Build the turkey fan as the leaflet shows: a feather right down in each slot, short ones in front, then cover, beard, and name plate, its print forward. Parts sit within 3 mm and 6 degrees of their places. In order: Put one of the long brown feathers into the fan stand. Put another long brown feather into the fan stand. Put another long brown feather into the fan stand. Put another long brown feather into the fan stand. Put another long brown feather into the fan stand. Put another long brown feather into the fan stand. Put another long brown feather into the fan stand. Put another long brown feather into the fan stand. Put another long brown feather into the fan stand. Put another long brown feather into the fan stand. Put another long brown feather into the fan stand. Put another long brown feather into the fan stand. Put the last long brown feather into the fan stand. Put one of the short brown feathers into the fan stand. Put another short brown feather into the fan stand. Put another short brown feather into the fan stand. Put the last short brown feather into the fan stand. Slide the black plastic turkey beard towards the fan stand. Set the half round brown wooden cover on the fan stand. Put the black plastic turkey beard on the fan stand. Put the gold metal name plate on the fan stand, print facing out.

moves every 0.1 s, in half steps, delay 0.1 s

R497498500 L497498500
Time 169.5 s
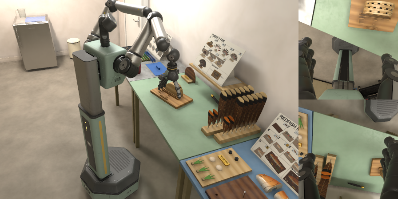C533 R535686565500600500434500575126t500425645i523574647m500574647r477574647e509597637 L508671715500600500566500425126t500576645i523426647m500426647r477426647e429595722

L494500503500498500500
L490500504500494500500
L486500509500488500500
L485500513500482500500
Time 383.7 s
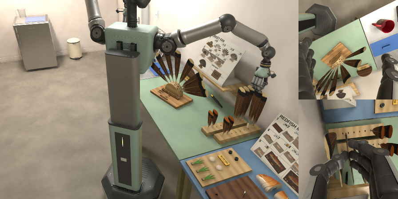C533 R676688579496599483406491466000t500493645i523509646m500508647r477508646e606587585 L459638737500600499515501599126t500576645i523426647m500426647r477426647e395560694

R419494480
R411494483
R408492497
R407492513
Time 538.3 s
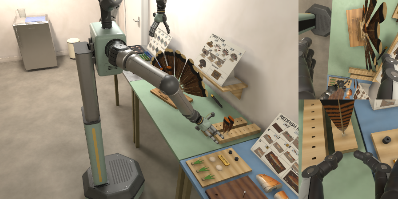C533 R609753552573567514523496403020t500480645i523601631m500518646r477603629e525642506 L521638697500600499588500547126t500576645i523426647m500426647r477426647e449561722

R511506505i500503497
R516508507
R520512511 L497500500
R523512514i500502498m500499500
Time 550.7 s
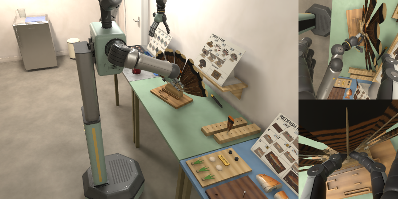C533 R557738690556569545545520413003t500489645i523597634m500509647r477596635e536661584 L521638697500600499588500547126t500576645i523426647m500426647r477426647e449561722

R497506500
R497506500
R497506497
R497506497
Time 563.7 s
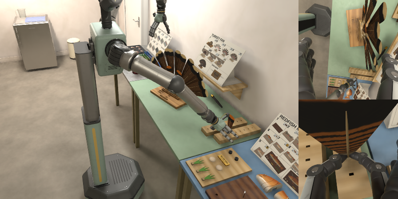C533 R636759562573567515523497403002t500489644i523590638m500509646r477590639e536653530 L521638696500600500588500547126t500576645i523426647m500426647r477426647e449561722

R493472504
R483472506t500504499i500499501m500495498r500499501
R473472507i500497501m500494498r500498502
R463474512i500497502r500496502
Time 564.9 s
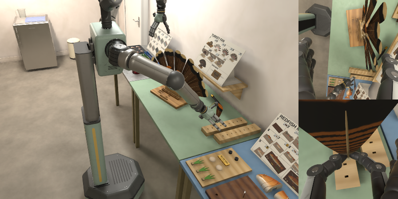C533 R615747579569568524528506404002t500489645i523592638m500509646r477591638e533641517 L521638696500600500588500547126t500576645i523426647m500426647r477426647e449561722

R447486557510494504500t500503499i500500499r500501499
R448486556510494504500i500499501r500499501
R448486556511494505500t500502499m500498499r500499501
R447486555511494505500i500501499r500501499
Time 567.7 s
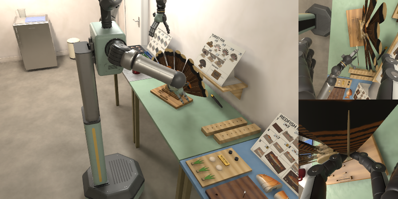C533 R566740661537559571536562430003t500489645i523600631m500510647r477599633e540655544 L521638697500600500588500547126t500576645i523426647m500426647r477426647e449561722

R489502545509498506500
R501502540
R508504530503498503500
R510504524
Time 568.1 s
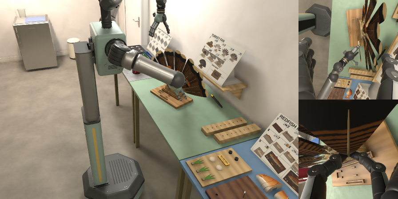C533 R564741671534557575534567434003t500489645i523600631m500510647r477599633e540659551 L521638697500600499588500547126t500576645i523426647m500426647r477426647e449561722

R513504518
R512502517
R509502511
R504500507
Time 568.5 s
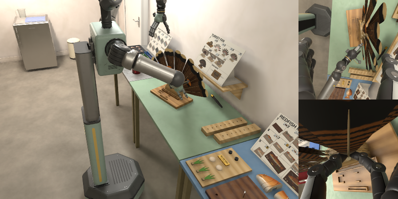C533 R567742676533556576534568435003t500489645i523600631m500510647r477599633e540660557 L521638697500600499588500547126t500576645i523426647m500426647r477426647e449561722

hold
hold
hold
hold
hold
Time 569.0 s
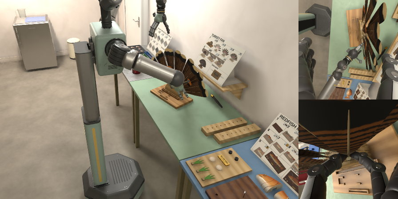C533 R567742677533556576534568435003t500489645i523600631m500510647r477599633e540660557 L521638697500600499588500547126t500576645i523426647m500426647r477426647e449561722

R500500497
R501500496
hold
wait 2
R497498500499500499500
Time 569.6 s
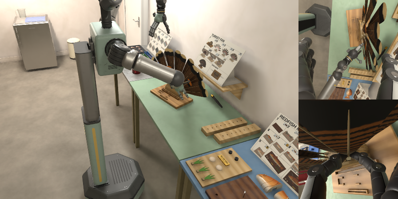C533 R568742676533556576534568435003t500489645i523600631m500510647r477599633e539660557 L521638697500600499588500547126t500576645i523426647m500426647r477426647e449561722

R496498501497500497500
R494500503497500497500
R494500503496500496500
R494500503
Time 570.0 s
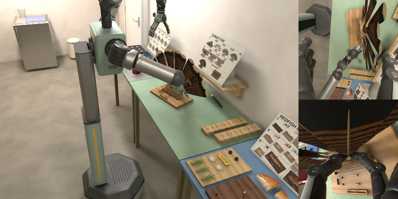C533 R567743677534557575536566433003t500489645i523600631m500510647r477599633e540660558 L521638697500600499588500547126t500576645i523426647m500426647r477426647e449561722

R493502504
R493504504
R493504504
R494504503
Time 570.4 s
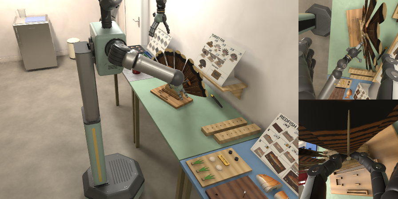C533 R566743678534558574536565433003t500489645i523600631m500510647r477599633e539660559 L521638697500600499588500547126t500576645i523426647m500426647r477426647e449561722

R494504503
R494504503
R494504503
R494504503
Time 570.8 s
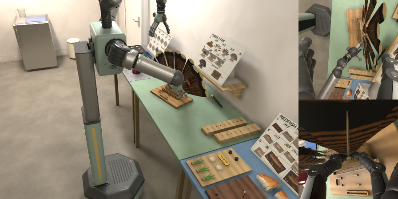C533 R566745679534558574536565433003t500489645i523600631m500510647r477599633e539661560 L521638697500600499588500547126t500576645i523426647m500426647r477426647e449561722

R493504504
R493504504
R494504503
R494504503
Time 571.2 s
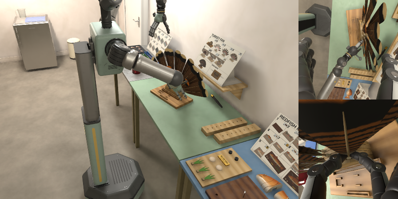C533 R565746680534558574536565433003t500489645i523600631m500510647r477599633e539662562 L521638697500600499588500547126t500576645i523426647m500426647r477426647e449561722

R493506504e500500514
R493506504
R494504503m500499499
R494502503
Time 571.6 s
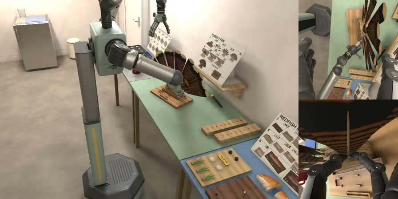C533 R564748681534558574536565433003t500489645i523600631m500510647r477599633e539663563 L521638697500600499588500547126t500576645i523426647m500426647r477426647e449561722

R493504504
hold
R499498499
hold
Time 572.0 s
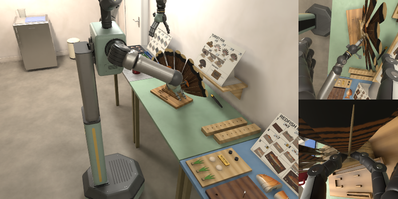C533 R564748681535558574536565433004t500489645i523600631m500511647r477599633e538663564 L521638696500600500588500547126t500576645i523426647m500426647r477426647e449561722

hold
hold
hold
hold
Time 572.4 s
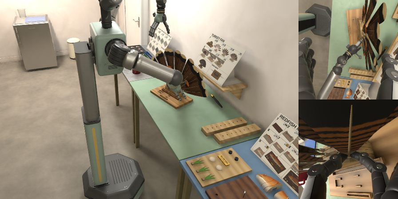C533 R564748682534558574536565433004t500489645i523600631m500511647r477599633e538663564 L521638697500600499588500547126t500576645i523426647m500426647r477426647e449561722

R496498499
Rm500499500r500501499
Rt500499500m500501500r500501500
hold
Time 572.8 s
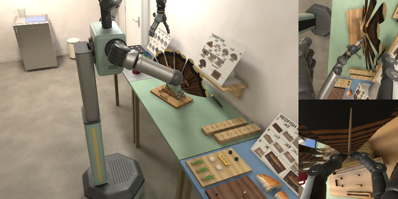C533 R564748682534558574536565433004t500489645i523600631m500511647r477598633e538663564 L521638697500600499588500547126t500576645i523426647m500426647r477426647e449561722

Rt500498500m500501500r500501500
Rm500501500r500500501
Rt500497500m500503500r500499501
Rt500493500i500501499m500507500r500501499
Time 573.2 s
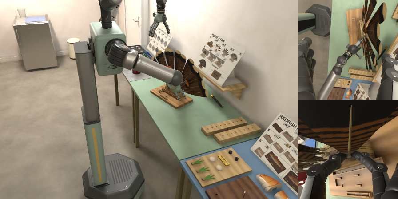C533 R563748682534558574536565433008t500487645i523600631m500513647r477598633e538663564 L521638697500600499588500547126t500576645i523426647m500426647r477426647e449561722

Rt500493500i500502499m500508500r500503497
Rm500505500r500503497
Ri500502499m500501500r500503497
Rm500499500
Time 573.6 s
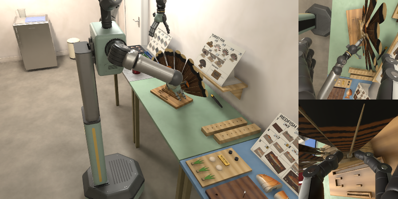C533 R563748682534558574536565433020t500481645i523602630m500520647r477601631e538663564 L521638697500600499588500547126t500576645i523426647m500426647r477426647e449561722

hold
Ri500501499m500499500
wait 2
R496496493
R491492486
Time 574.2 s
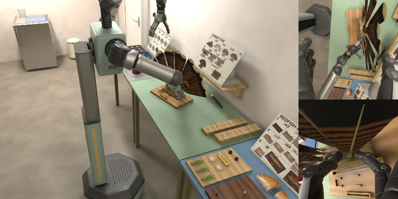C533 R563748682534558574536565433020t500481645i523601630m500518647r477602629e538663564 L521638697500600499588500547126t500576645i523426647m500426647r477426647e449561722

R487488479
R483486475
R478482468501502501500
R478478462501504504500t500498500m500501500
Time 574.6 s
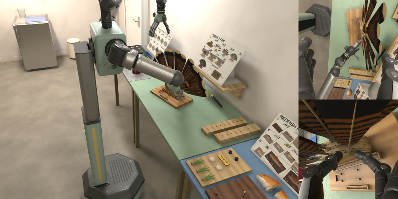C533 R560745676535558574535565433020t500480645i523601630m500518647r477602629e539661558 L521638697500600499588500547126t500576645i523426647m500426647r477426647e449561722

R478476454503508511500 L494496497
R481474448505512518500t500499500
R479472441505516524500t500498500m500502500 L494496497
R479470438506518525500t500499500m500501500 L494498497
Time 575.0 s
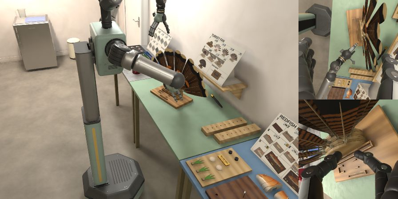C533 R556740665534560572521570432023t500479645i523601630m500519647r477602629e539658545 L521637697500600499588500547126t500576645i523426647m500426647r477426647e449561722

R479470438507518527500t500497500m500503500 L493498496
R482470441507518527500t500499500m500501500 L493496496
R485472444506518528500t500497500m500503500 L493494496
R487476448506516528500t500499500m500501500 L491496497
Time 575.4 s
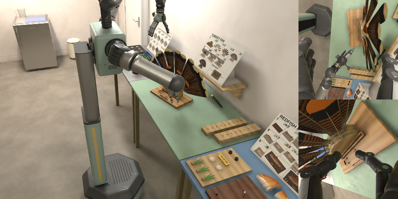C533 R552734652531563571496575434027t500477645i523601630m500521647r477602629e536654531 L520637696500600500588500547126t500576645i523426647m500426647r477426647e448560722

R489480453507516527500t500497500m500502500 L490496496
R494482455507518527500t500499500m500501500 L490496496
R495482456506518528500t500498500m500502500e488478461 L490494496
R497482458505518527500t500499500m500501500 L490494496
